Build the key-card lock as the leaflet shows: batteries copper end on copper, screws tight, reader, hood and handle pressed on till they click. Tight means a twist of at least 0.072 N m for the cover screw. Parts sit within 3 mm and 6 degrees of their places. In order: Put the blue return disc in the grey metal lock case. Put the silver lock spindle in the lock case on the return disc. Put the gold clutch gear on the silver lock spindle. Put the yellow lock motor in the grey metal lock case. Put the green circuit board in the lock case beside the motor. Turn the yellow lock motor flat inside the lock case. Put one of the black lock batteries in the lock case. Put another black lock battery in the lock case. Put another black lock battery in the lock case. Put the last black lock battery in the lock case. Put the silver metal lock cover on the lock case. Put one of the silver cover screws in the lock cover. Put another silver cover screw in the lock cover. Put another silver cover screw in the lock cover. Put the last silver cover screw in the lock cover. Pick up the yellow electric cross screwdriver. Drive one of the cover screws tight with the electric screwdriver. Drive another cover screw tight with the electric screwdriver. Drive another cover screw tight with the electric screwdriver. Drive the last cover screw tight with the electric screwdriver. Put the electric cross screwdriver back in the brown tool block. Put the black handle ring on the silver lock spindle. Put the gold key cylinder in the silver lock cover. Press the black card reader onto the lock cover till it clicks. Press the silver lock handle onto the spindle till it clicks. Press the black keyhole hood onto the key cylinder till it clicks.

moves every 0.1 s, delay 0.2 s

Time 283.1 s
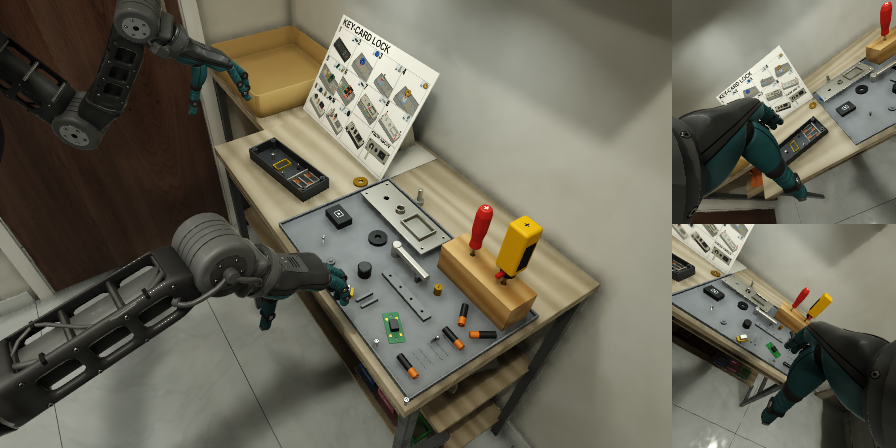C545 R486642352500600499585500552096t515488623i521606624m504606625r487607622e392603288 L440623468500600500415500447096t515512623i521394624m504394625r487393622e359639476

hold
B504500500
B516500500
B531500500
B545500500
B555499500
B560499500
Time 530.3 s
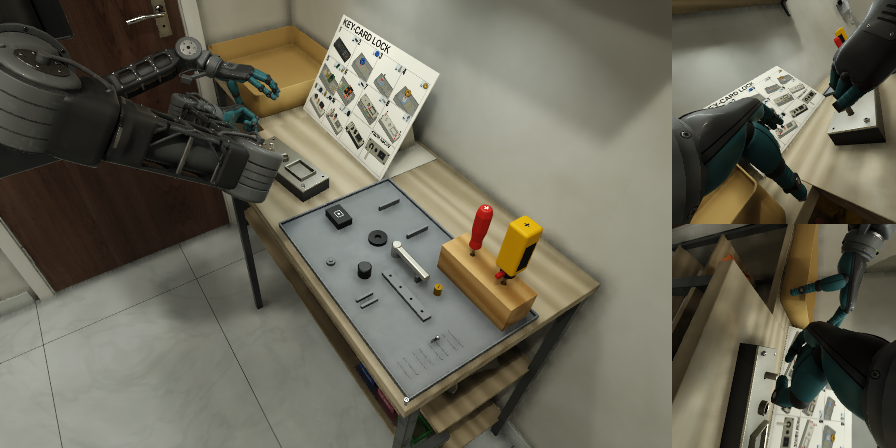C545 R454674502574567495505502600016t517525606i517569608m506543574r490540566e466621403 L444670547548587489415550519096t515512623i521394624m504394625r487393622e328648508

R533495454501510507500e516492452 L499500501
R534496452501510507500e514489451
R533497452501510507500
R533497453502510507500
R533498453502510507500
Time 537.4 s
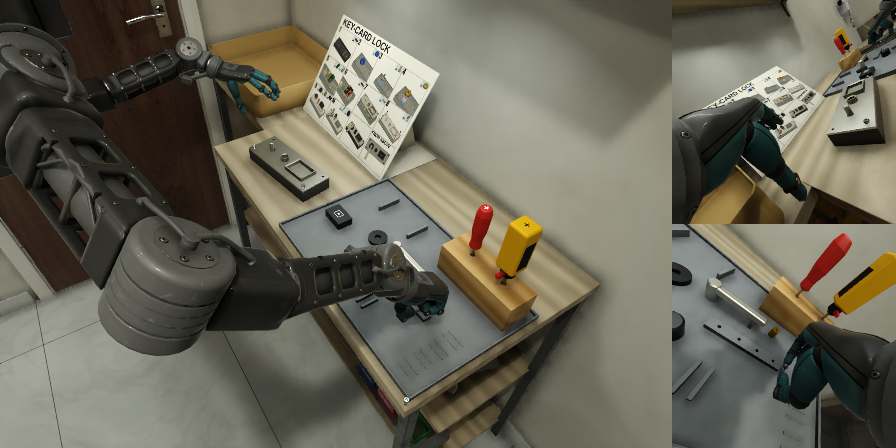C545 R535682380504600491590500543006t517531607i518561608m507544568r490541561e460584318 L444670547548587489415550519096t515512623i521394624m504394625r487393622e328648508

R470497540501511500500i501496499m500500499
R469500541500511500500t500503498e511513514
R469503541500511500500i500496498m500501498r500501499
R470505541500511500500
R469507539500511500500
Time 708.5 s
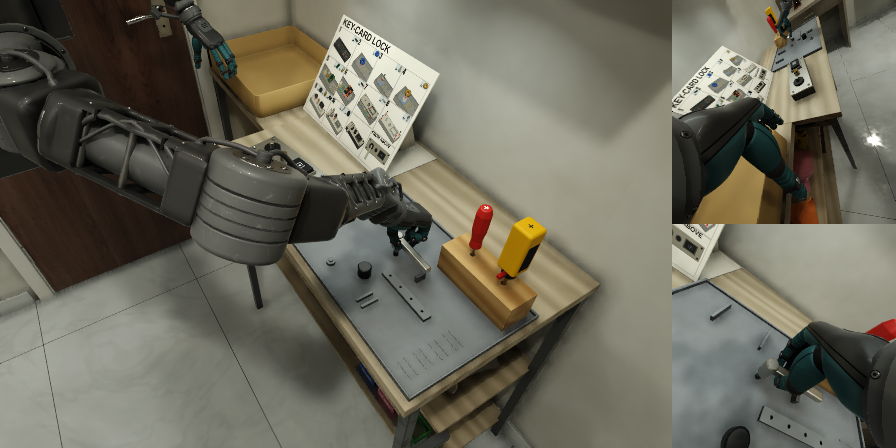C545 R536675416501600500586500551011t515534624i523560625m506560625r490540560e476577337 L410656570500600500416500554096t515512623i521394624m504394625r487393622e311582559

hold
hold
Rr500501499
hold
R500499500
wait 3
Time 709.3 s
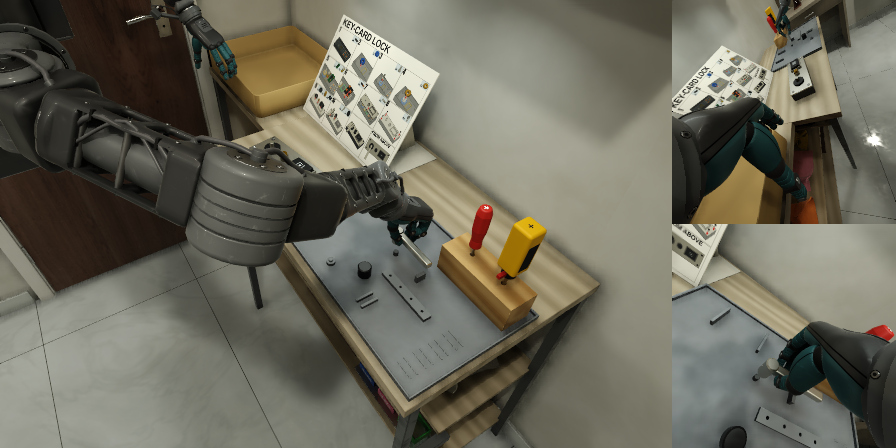C545 R536673416501600500586500551011t515534624i523560625m507560625r490542556e476576337 L410656570500600500416500554096t515512623i521394624m504394625r487393622e311582559

R486495517500507500500
R471491533500514499500e508503515
R462488542500518499500e512502523
R463488541500519499500e514502529
R464489540500518500500e515504536
R464490540500518500500
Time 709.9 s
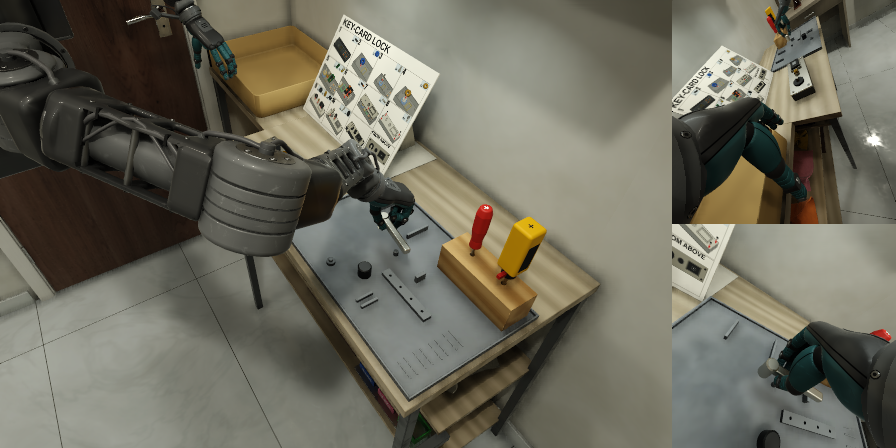C545 R524669429501600500595499532011t515534624i523560625m507560625r490542556e480577345 L410656571500600500416500554096t515512623i521394624m504394625r487393622e311582559

R463492540499518500500
R463494540499519500500
R464495541500519500500e508510556
R464495541500518499500e504509558
R464497541500518499500e499512559
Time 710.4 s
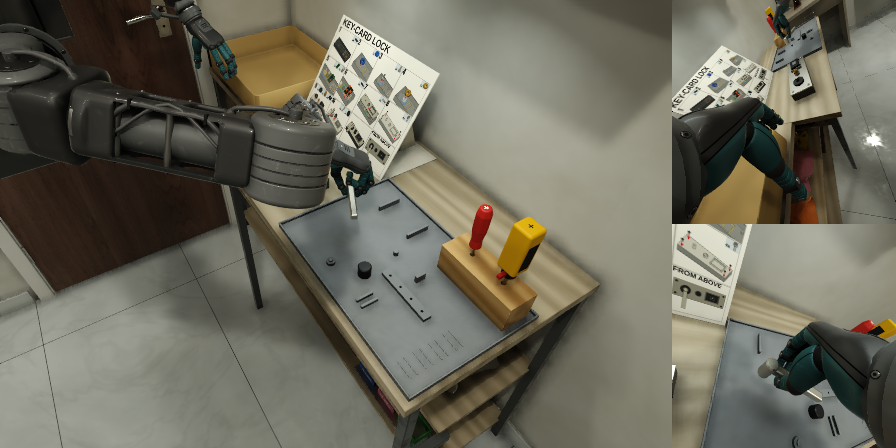C545 R504665450501600499600499499011t515534624i523560625m507560625r490542556e487582370 L410656570500600500416500554096t515512623i521394624m504394625r487393622e311582559

R463499540500518500500e494515558
R463500541500519500500e488518560
R463500541500519500500e483518558
R463502541500518500500e478518556
R464503541500518500500e473518555
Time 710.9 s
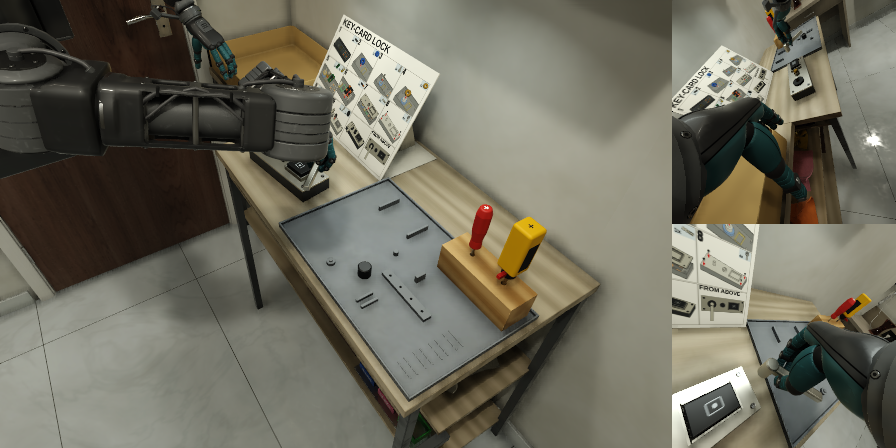C545 R485664472501600499594499465011t515534624i523560625m507560625r490542556e482590401 L410656570500600500416500554096t515512623i521394624m504394625r487393622e311582559

R464505541500518499500e468517553
R463506541500518499500e463516551
R463507541501518500500e458514550
R465507539501517500500e455511545
R474505530501513499500e462506534
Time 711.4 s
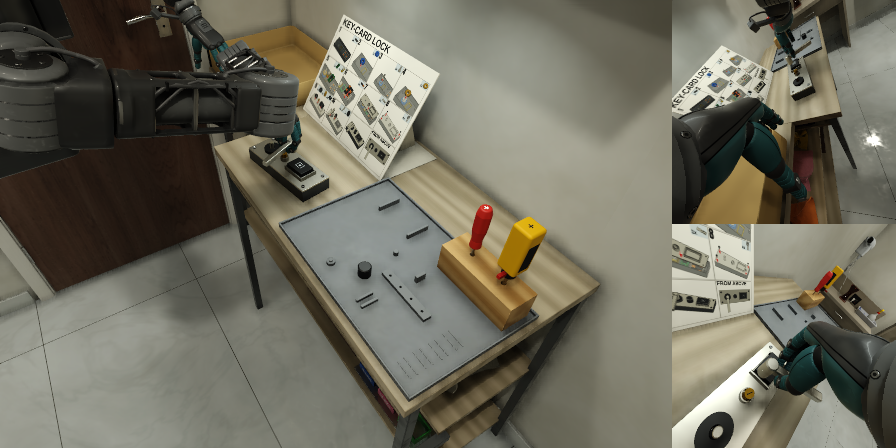C545 R465667493501600498577498436011t515534624i523560625m507560625r490542556e464599428 L410656571500600500416500554096t515512623i521394624m504394625r487393622e311582559

R482504520500509500500
R491502510500505500500
R495501506501503500500
hold
hold
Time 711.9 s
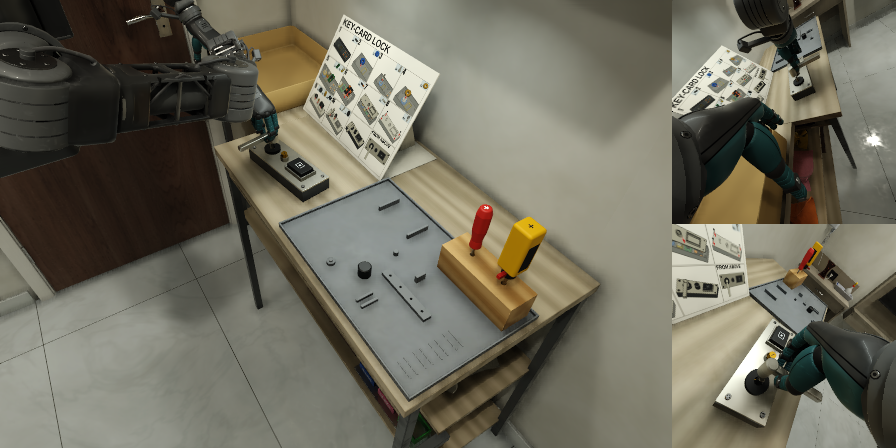C545 R454669505501600498563498423011t515534624i523560625m507560625r490542556e451601440 L410656570500600500416500554096t515512623i521394624m504394625r487393622e311581559

hold
hold
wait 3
R499500500499499501500
R499501500499498502500
R498502499499498502500t500515495r500501499
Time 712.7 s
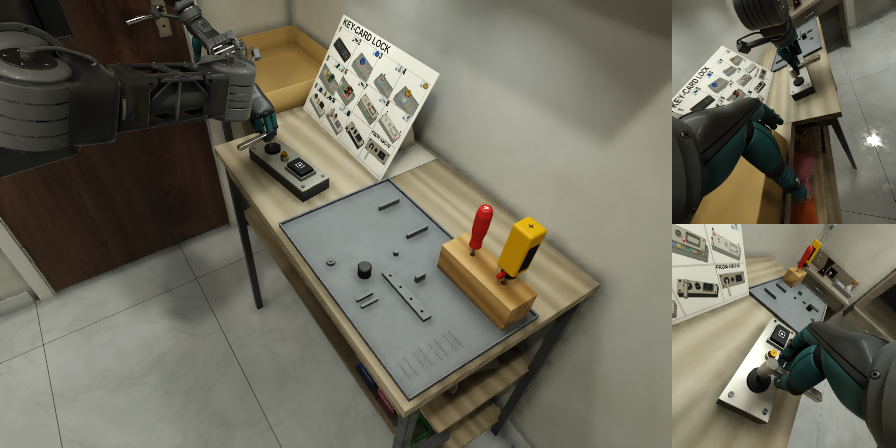C545 R454670505500600498564499423011t515534624i523560625m507560625r490542556e450601440 L410656570500600500416500554096t515512623i521394624m504394625r487393622e311581559

R498502499500498502500
R499504499500499502500
R500506500
R500505500
hold
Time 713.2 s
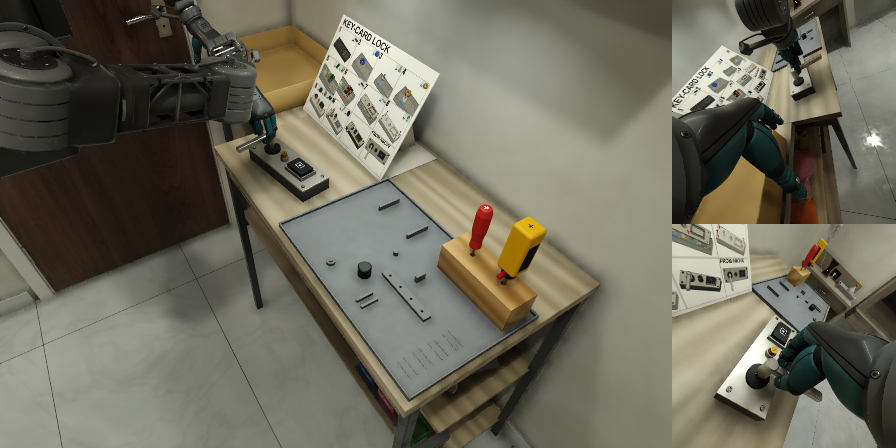C545 R453671505497600498566500424011t515534624i523560625m507560625r490543555e450602439 L410656570500600500416500554096t515512623i521394624m504394625r487393622e311581559

hold
hold
R500501500
R500503500500501500500
R499506500
R499508500
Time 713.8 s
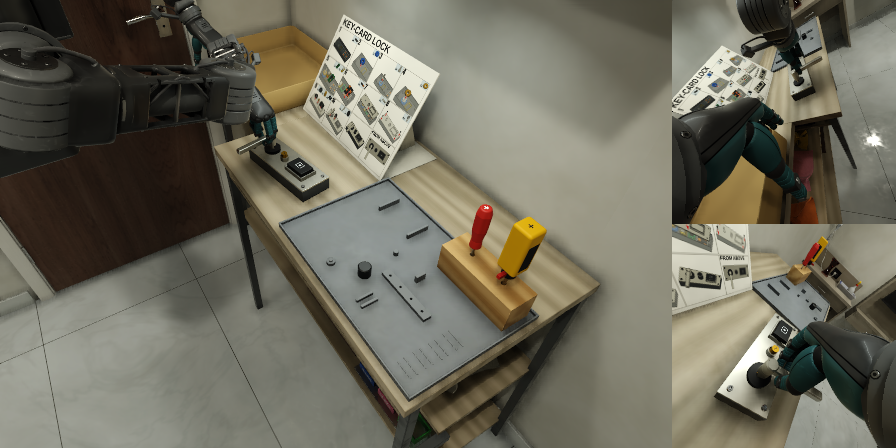C545 R453673505497600498565500424011t515534624i523560625m507560625r490543555e450602439 L410656570500600500416500554096t515512623i521394624m504394625r487393622e311581559

R500507500
R500505500
R500505501
R500506500
R501506500
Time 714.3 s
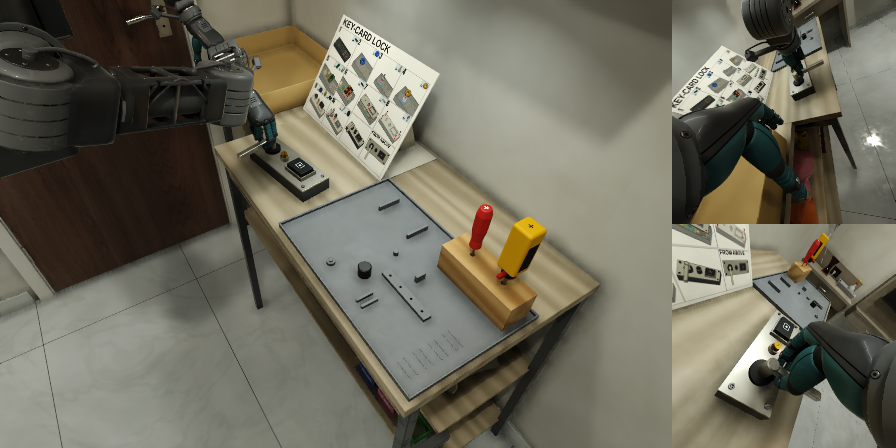C545 R453675505497600498565500424011t514534624i523560625m506560625r490543555e448603440 L410656570500600500416500554096t515512623i521394624m504394625r487393622e311581559

hold
hold
R500505500
hold
Rt503516495i499494498m499492497
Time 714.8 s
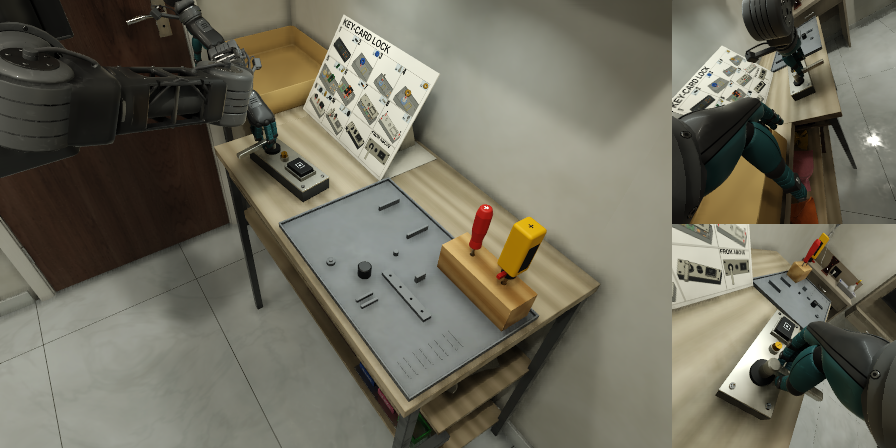C545 R453676505497600498565500424011t513534624i523559625m506560624r490543555e448603440 L410656570500600500416500554096t515512623i521394624m504394625r487393622e311581559

hold
hold
R500506499
hold
hold
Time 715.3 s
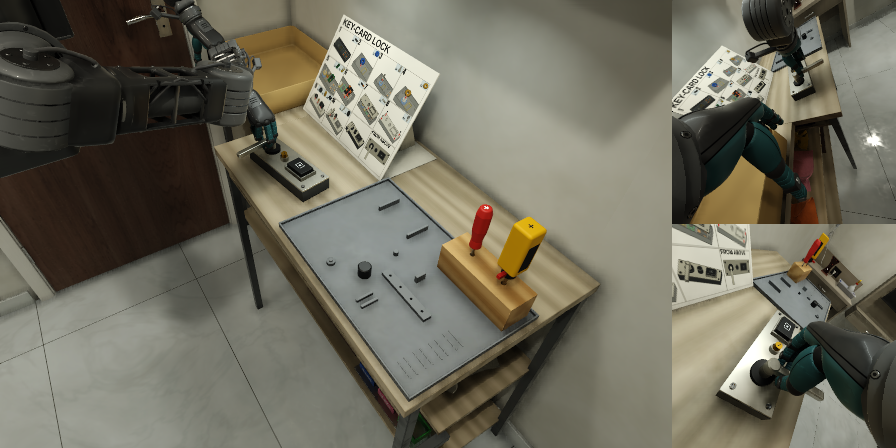C545 R453676505497600498565500424011t513534624i523559625m506560624r490543555e448603440 L410656571500600500416500554096t515512623i521394624m504394625r487393622e311581559

hold
R499504499
R500502499
R500500499
R500498499
hold
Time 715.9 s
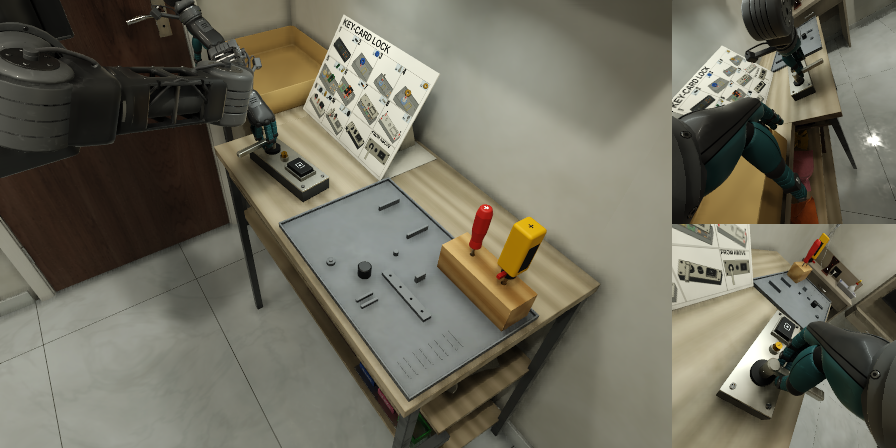C545 R453675505497600498565500424011t514534624i523560625m506560625r490543555e449603440 L410656571500600500416500554096t515512623i521394624m504394625r487393622e311581559

hold
R500500500t504516495
R500501499t503512496i500495498m500494498
Rt501504499i500498499m500498499
Rt500499500i500501500m500501500
R500501500t500497500i499503500m500503500
hold
Rt500499500i500502500
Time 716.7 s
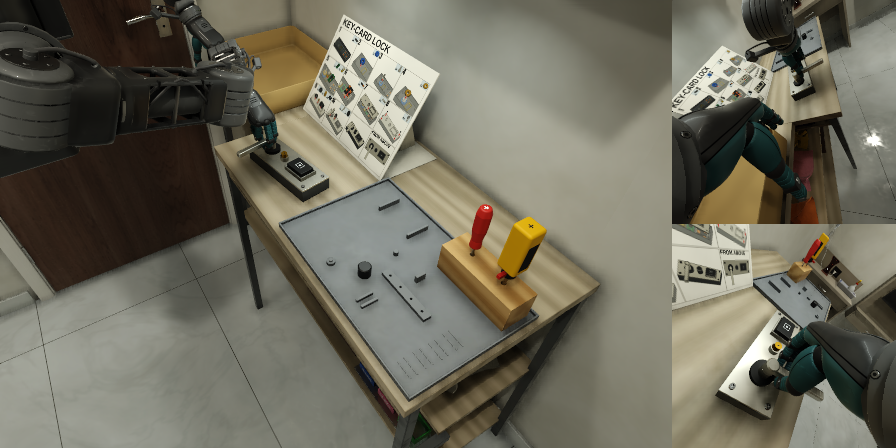C545 R453675505497600498565500424015t514531624i523561625m506561625r490543555e449603440 L410656571500600500416500554096t515512623i521394624m504394625r487393622e311581559

Rm500501500r500499502
Rm500501500r500499505
Rt501500500i500501500r500499505
Rr500499505
Rr500499505
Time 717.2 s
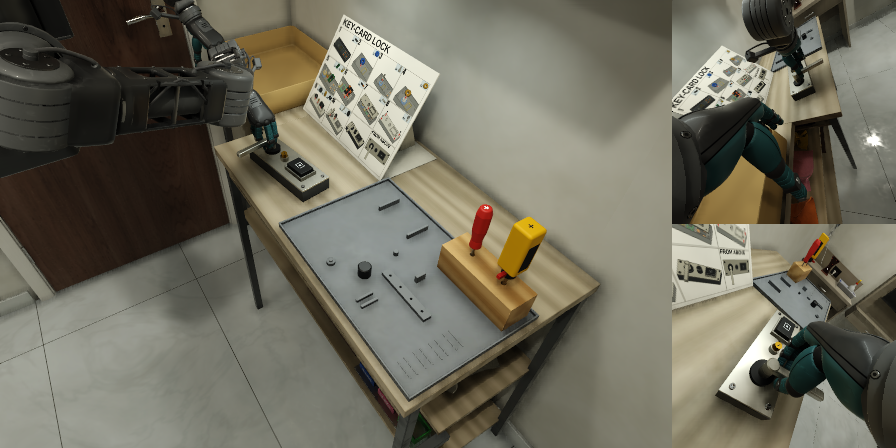C545 R453676505497600498565500424018t514530624i523563625m506563625r490542559e448604440 L410656570500600500416500554096t515512623i521394624m504394625r487393622e311581559

Rr500499505
Ri501500500
Rt500493500i501507500m500507500
hold
hold
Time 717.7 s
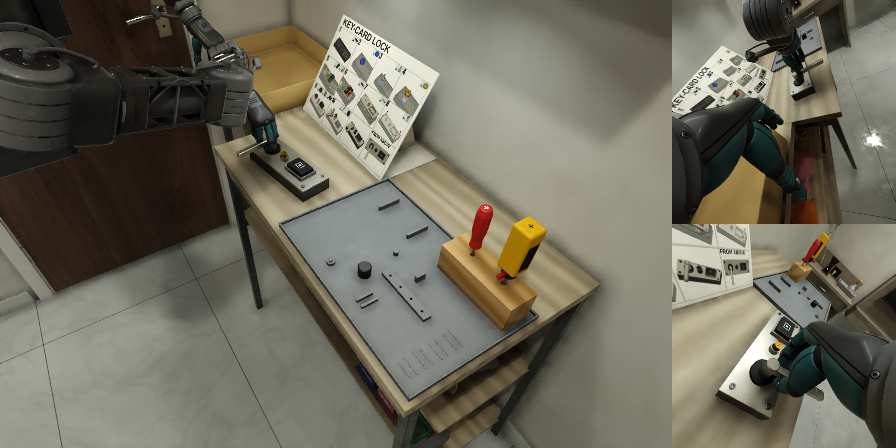C545 R453676505497600498565500424019t515530624i524564625m506564625r490541566e448604440 L410656570500600500416500554096t515512623i521394624m504394625r487393622e311581559

hold
hold
R503499503
R507499507501501499500
R509499509
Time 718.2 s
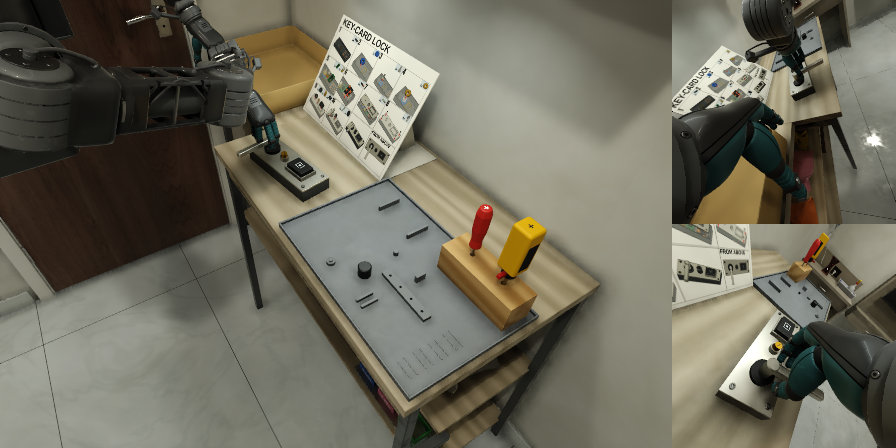C545 R453676505497600498565500424032t515523624i524571625m506570625r490541566e448603440 L410656570500600500416500554096t515512623i521394624m504394625r487393622e311581559

R509499508501500499500
R505499505501500499500
hold
hold
Rt500505500i500496500m500496500
